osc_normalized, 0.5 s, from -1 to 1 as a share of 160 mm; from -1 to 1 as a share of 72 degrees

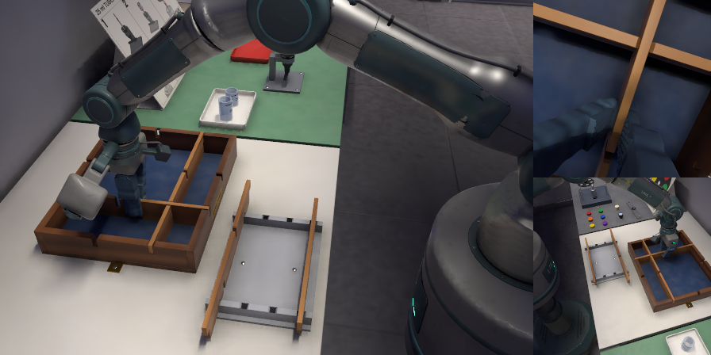R 726 -18 889, 0 0 -100, -15 99 0, 7. Camera 242 648 1597, 23 -74 -63, -95 -31 1

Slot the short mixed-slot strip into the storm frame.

[-0.003, 0.010, 0.007, -0.001, 0.001, 0.002, 0.46]
